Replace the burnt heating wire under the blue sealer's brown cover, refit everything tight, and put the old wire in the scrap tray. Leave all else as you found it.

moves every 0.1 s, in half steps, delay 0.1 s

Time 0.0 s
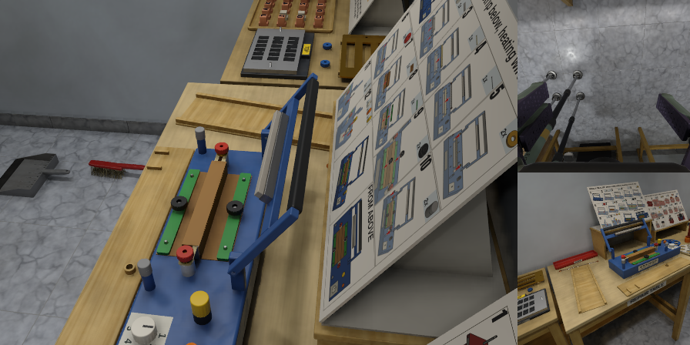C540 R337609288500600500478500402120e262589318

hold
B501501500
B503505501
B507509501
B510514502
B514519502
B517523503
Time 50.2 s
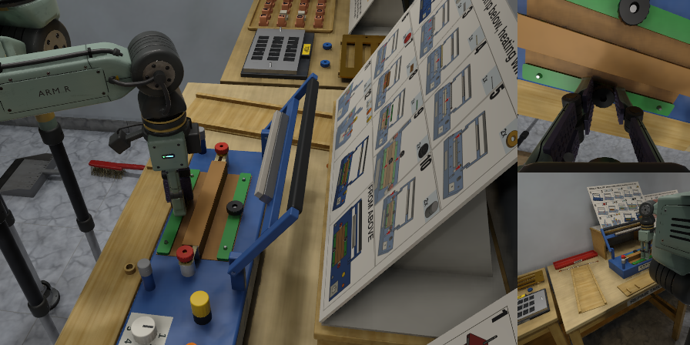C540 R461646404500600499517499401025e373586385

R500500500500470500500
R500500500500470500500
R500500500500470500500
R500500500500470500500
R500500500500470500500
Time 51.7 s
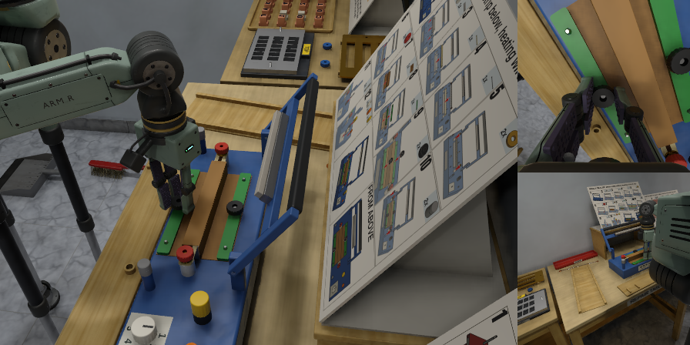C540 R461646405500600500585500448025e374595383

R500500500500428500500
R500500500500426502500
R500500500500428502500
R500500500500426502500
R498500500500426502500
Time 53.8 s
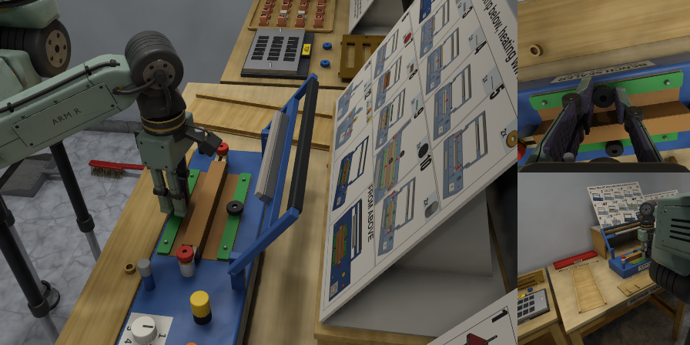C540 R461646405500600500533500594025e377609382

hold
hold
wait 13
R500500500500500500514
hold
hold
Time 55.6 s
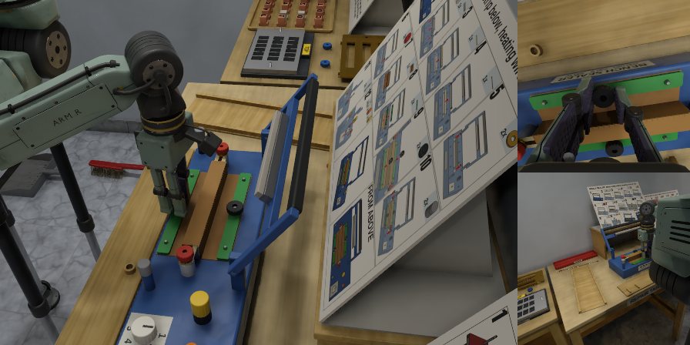C540 R461646405500600500533500594026e378610382

hold
hold
hold
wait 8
R498500500500526500494e487456503
R498500500500554500500e476418507
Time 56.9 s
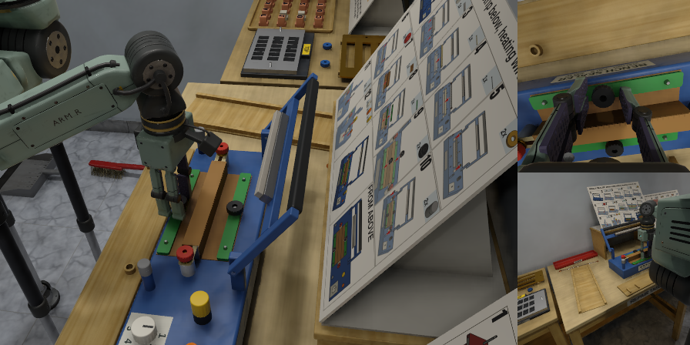C540 R461646405500600500533500594039e378610382

R498498500500570500500e482430508
R500500500500576500500
R500502498500580500500e493478505
R500498500500586498500
R500498500500590500500e495476505
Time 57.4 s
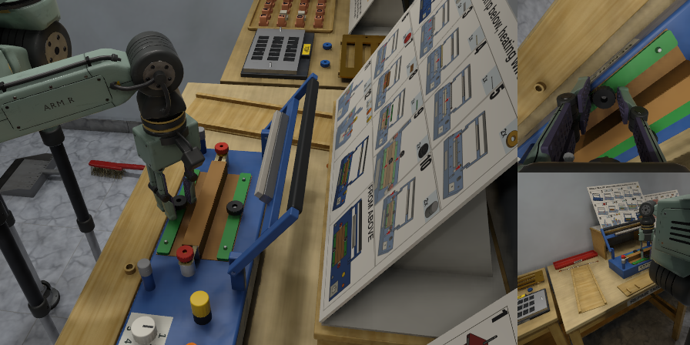C540 R461646405499600500583501556033e374596384

R500500500500590500500
R500500500500592500500e495472505
R500498500500592500500
R500500500500594500500
R500500500500594500500
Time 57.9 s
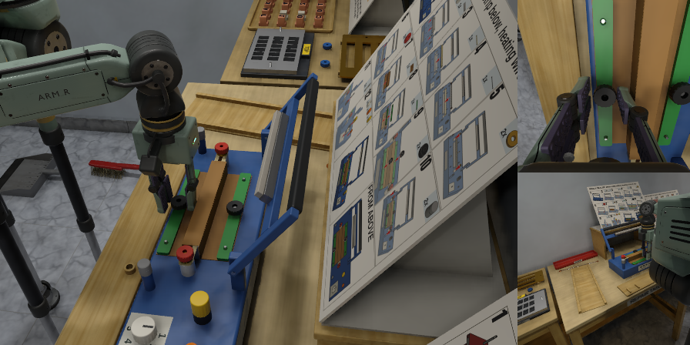C540 R461645405499600500596500474033e373589385

R500500500500594500500
R500500500500590500500
R500500500500588500500e496472509
R500498498500584500500
R502498500500580500500e498472510
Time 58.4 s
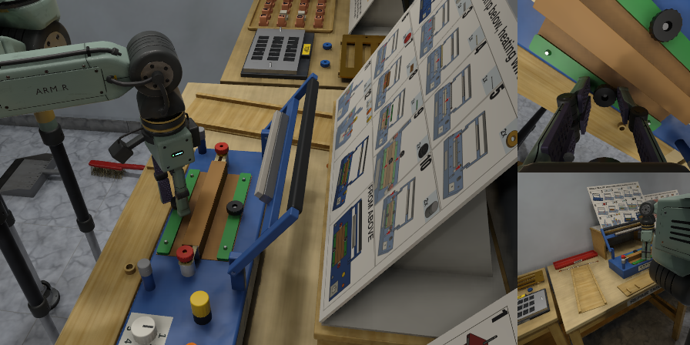C540 R461646405500600500541500409033e373584387

R502500500500576500500e500492502
R500500500500572500500e499512496
R500500500500562500500
R500500500500536500500
R500500500500512500500
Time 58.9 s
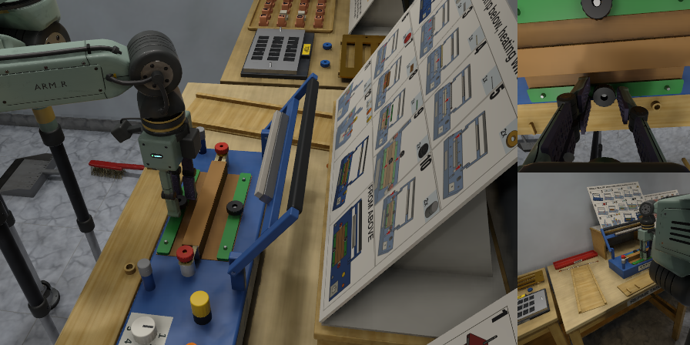C540 R461645405500600500472500404033e373582387

hold
hold
R500500500500500500467
hold
hold
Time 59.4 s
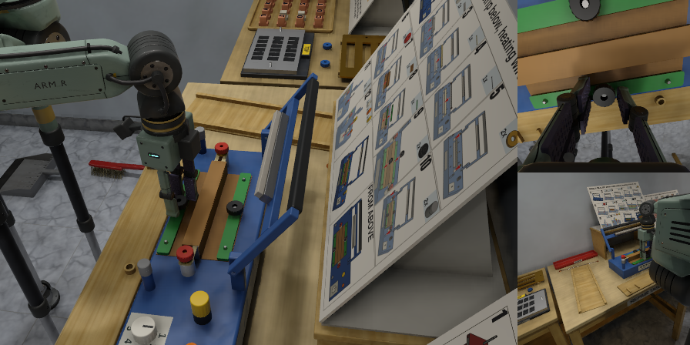C540 R461645405500600500467500406032e373581387

hold
hold
hold
hold
hold
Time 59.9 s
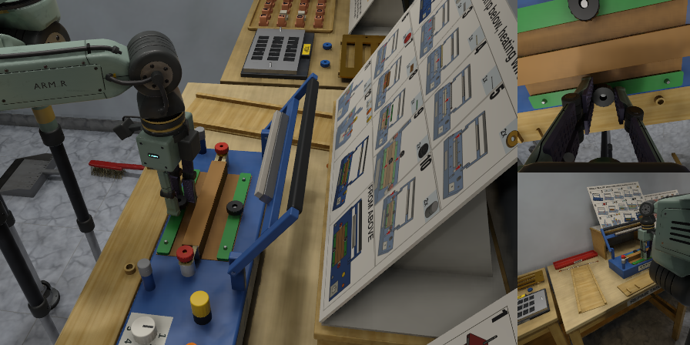C540 R461645404500600500467500406025e372581387

hold
hold
R500500500
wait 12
R500500500500492500500
R500500500500480500500
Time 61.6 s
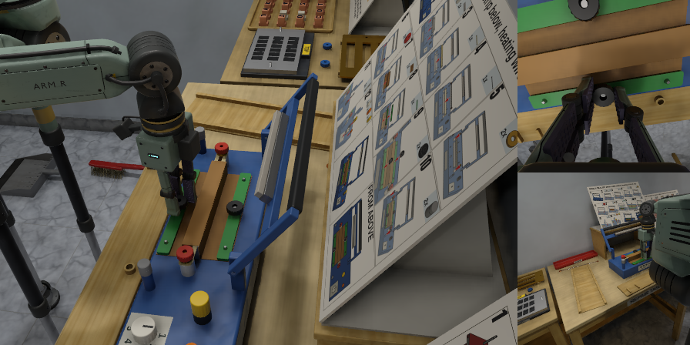C540 R461645404500600500468500405025e372581387

R500500500500472500500
R500500500500470500500
R500500500500470500500
R500500500500470500500
R500500500500470500500
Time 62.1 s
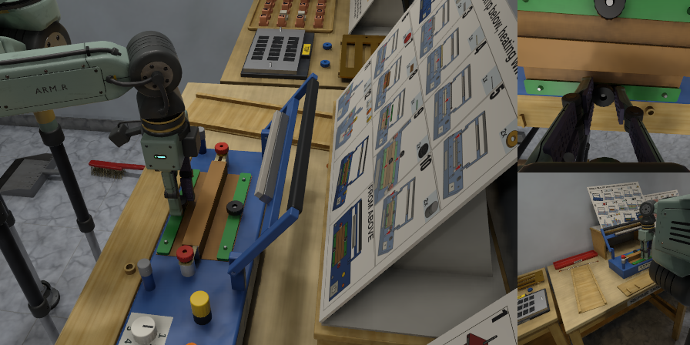C540 R461645404500600500494500400025e373585386

R500500500500470500500
R500500500500468500500
R500500500500470500500
R500500500500470500500
R500500500500470500500
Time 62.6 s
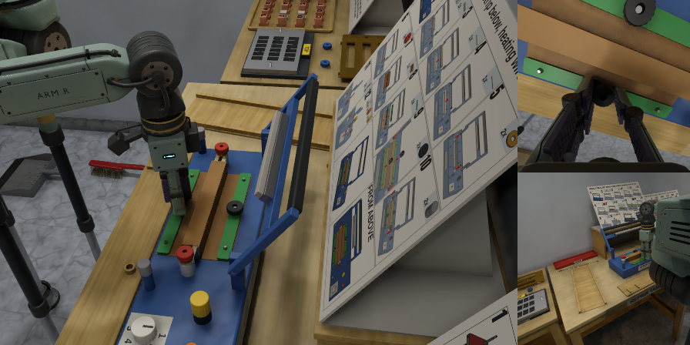C540 R461645404500600500523500403025e373588385

R500500500500470500500
R500500500500470500500
R500500502500470500500
R500500502500470500500
R500500500500470498500
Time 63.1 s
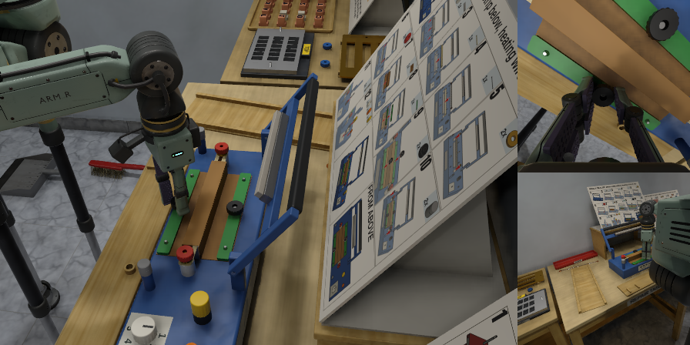C540 R461645404500600500549500413025e373591384

R500500500500468498500
R500500500500476500500
hold
R500500500500498500500
hold
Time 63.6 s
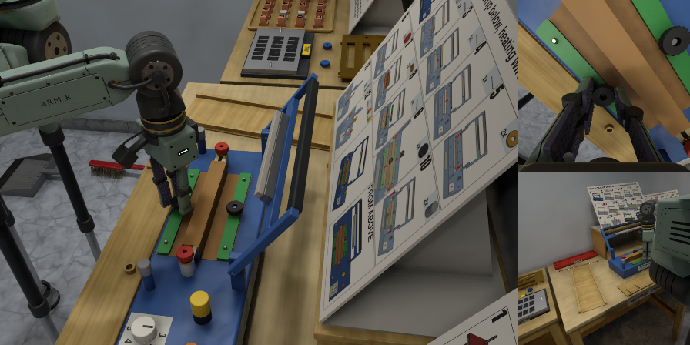C540 R461645404500600500566500424025e374594384

hold
R500500500500484500500
R500500500500454500500
R500500500500434500500
R500500502500428500500
R500500502500426500500
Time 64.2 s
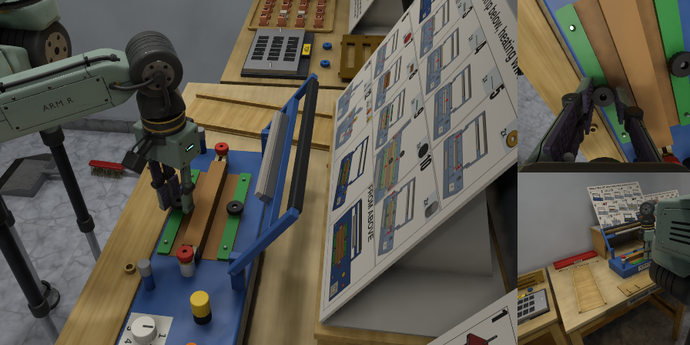C540 R461645404500600500588500453025e374597383

R500500500500426500500
R500500500500426500500
R500500500500426500500
R500500500500426500500
R500500500500426500500
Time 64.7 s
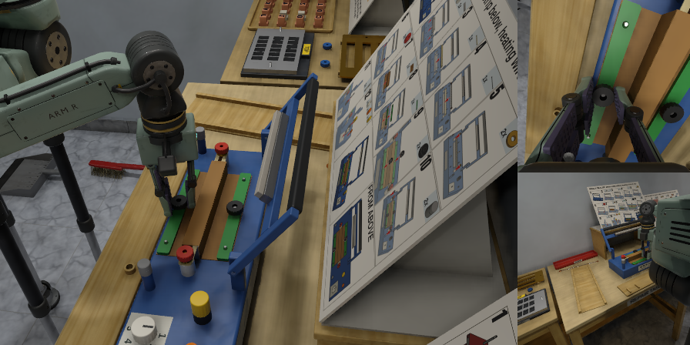C540 R461645404500600500598500521025e376604382

R500500500500428500500
R500500500500428500500
R500500500500426498500
R500500500500428500500
R500500500500426500500
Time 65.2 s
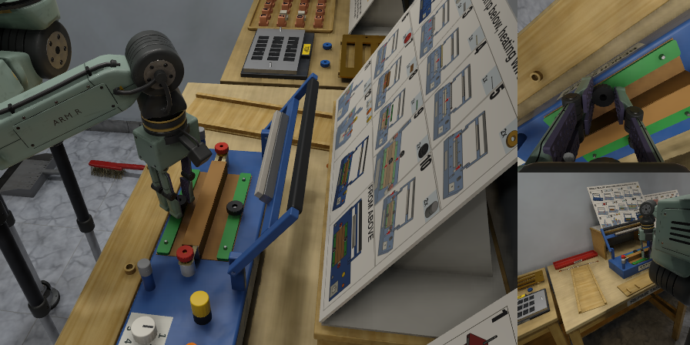C540 R461645405500600500561500579025e378610382

R500500500500444498500
R500500500500474500500
hold
hold
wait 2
R500498500e497486497
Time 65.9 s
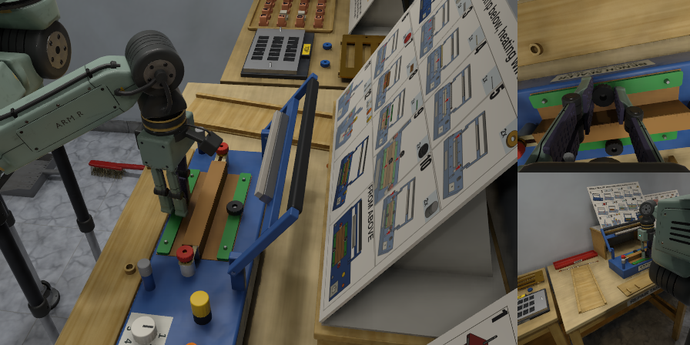C540 R461645405500600500533500595025e379613382

hold
R500496500e494480501
R500500500
hold
hold
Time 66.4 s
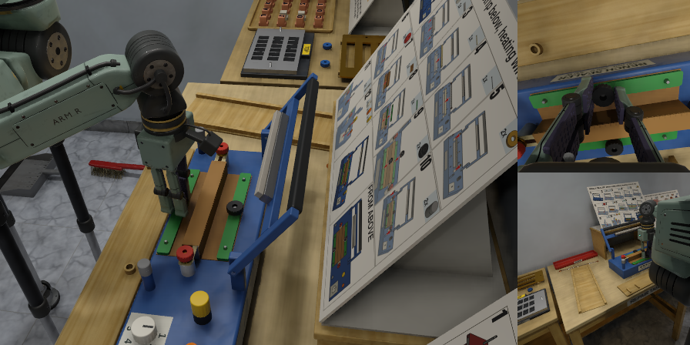C540 R461645405500600500533500594025e378609382

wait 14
R500500500500500500514
hold
hold
hold
hold
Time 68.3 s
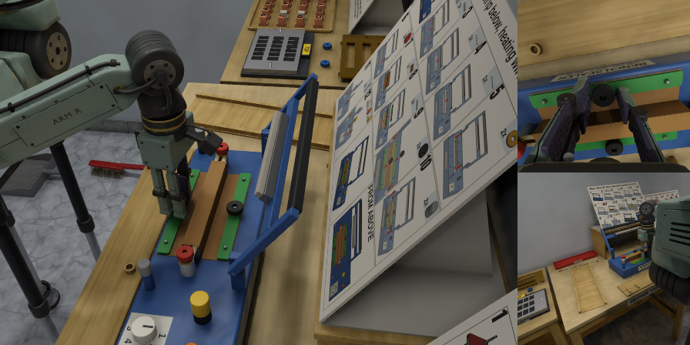C540 R461645405500600500533500594037e378609382

hold
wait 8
R500500500500526500494e487456503
R500500500500554500500e477414509
R498498500500568500500e481430510
R498498498500576500500
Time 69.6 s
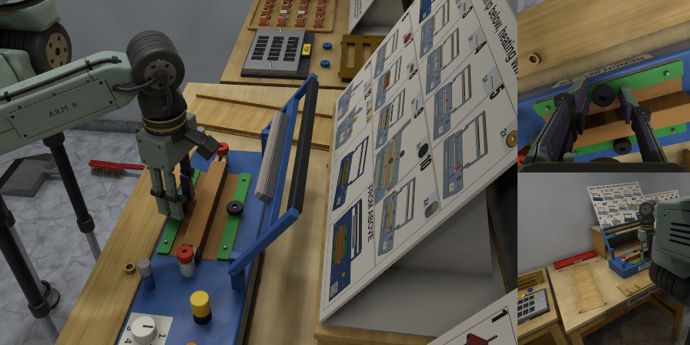C540 R461645405500600500551500586035e375600383

R500500498500580498500e493478505
R500500498500586500500
R500500500500588500500e495476505
R500500502500590500500
R500498502500592500500e494472507
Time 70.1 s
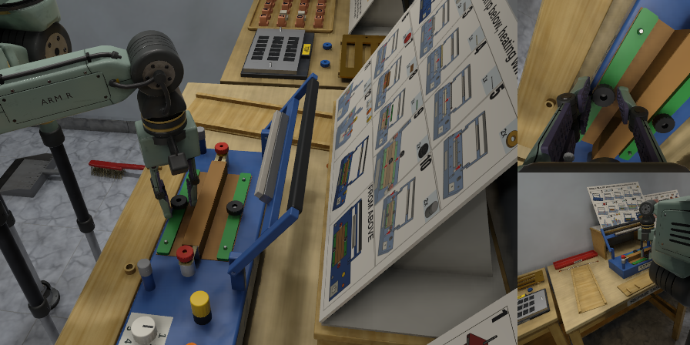C540 R461645404500600500597500526033e374592384

R500498500500592500500
R500500500500596500500e497488503
R500500500500594500500
R500500500500592500500e497478505
R500500500500590500500
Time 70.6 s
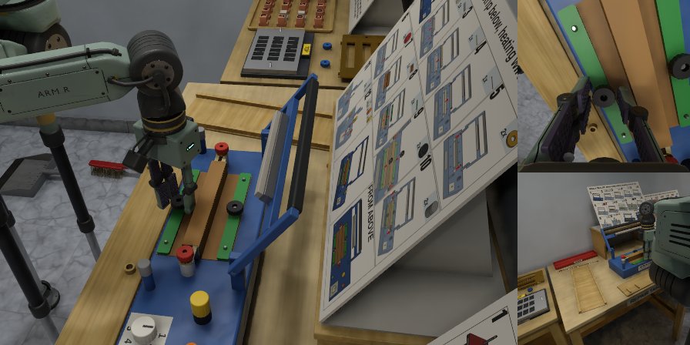C540 R461645405500600500580500441033e373587386

R500500500500588500500e496470509
R500500498500586500500
R500498498500582500500e498504500
R500500500500578500500
R502502502500572500500
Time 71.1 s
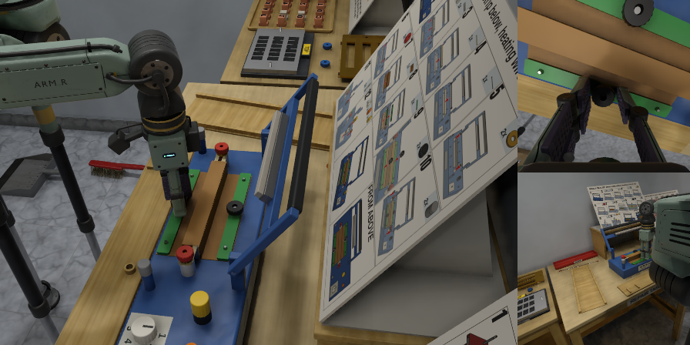C540 R461645404500600500511500401033e373582387

R500500502500562500500
R500500502500538500500
R500500500500512500500
R500500500
hold
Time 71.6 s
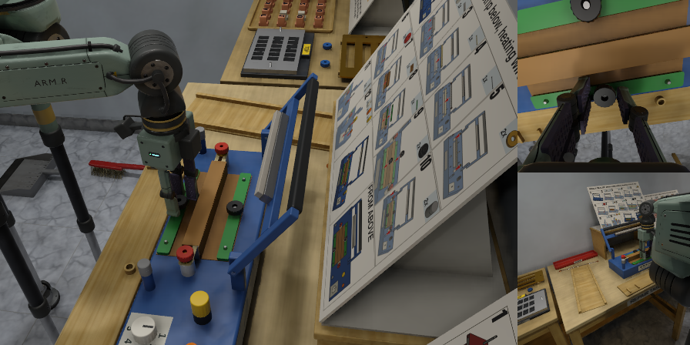C540 R461645405500600500467500406033e373580388

R500500500500500500467
R500500500
hold
hold
hold
hold
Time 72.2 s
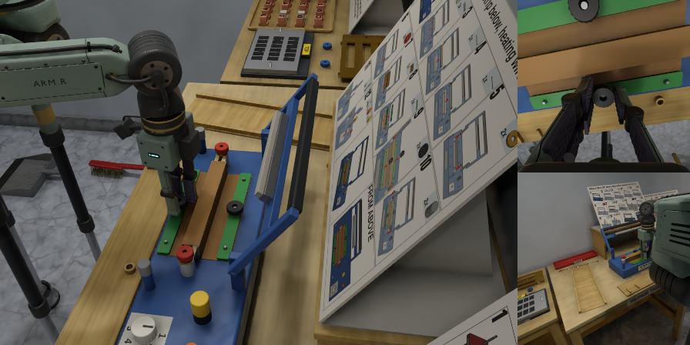C540 R461645404500600500467500406026e373580388

R500500500
hold
hold
hold
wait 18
R500500500500500500515
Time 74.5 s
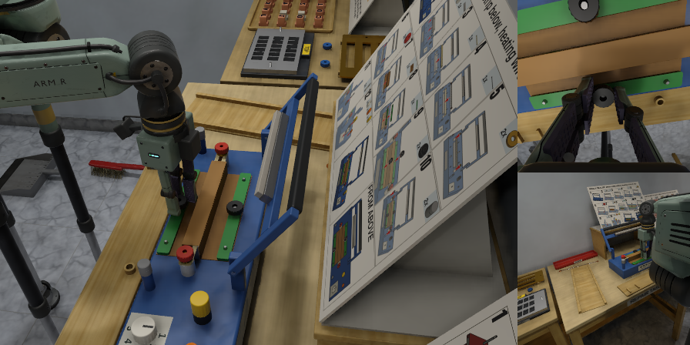C540 R461645404500600500467500406025e372580388

hold
hold
hold
hold
hold
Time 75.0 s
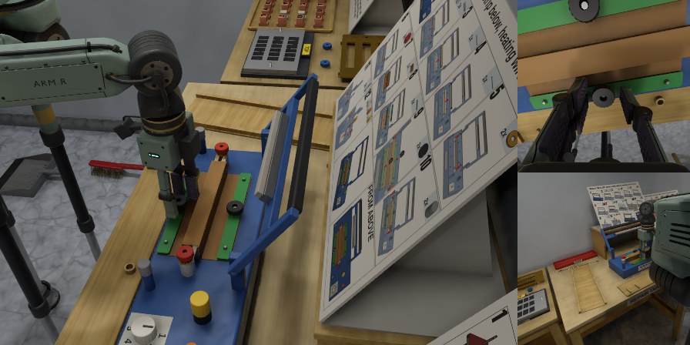C540 R461645404500600500467500406040e373580388

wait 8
Re500508498
Re503538486
Re505570479
Re511582478
Re514586481
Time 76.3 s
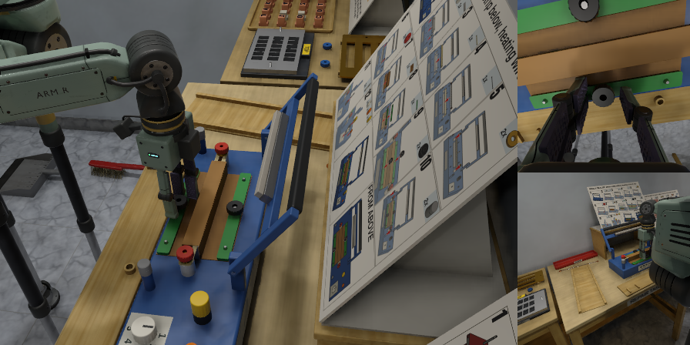C540 R461645404500600500467500406040e373588386

Re519582486
Re523588489
Re528584494
Re529578498
Re533576501
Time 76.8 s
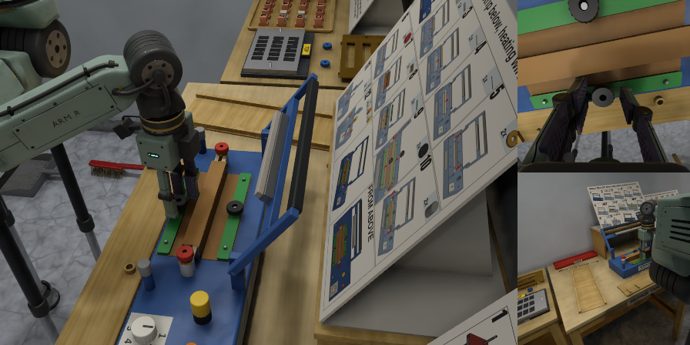C540 R461645404500600500467500406040e378611382

Re524548503
hold
hold
hold
hold
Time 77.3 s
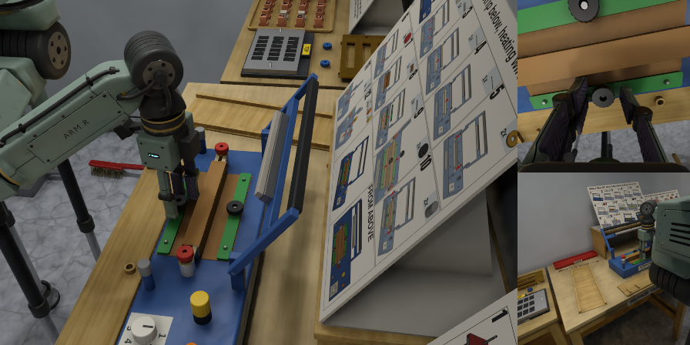C540 R461645404500600500467500406040e382622382

hold
R500500500500502500500
hold
R500500500500502500500
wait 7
R500500500500500500460
hold
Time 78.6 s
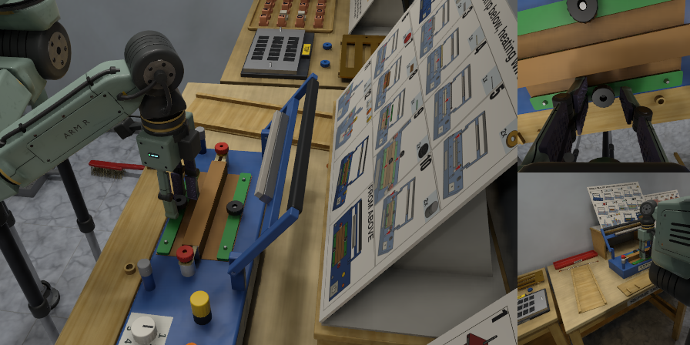C540 R461645404500600500466500406040e382622382

hold
hold
hold
hold
hold
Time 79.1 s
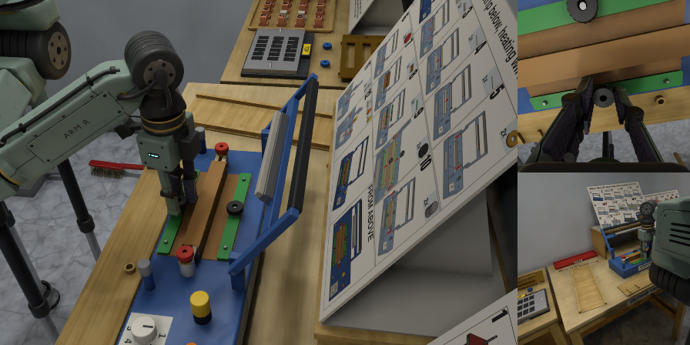C540 R461645404500600500466500406026e382622382

hold
hold
hold
hold
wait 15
R500500500500490500500
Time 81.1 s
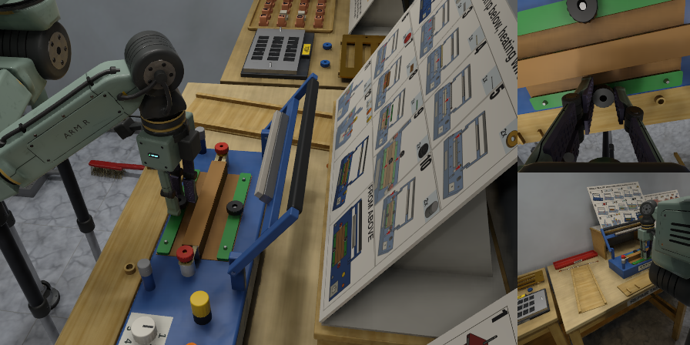C540 R461645404500600500466500406025e382622382

R500500500500460500500
R500500500500434500500
R500500500500424500500
R500500500500422500500
R498500500500422500500
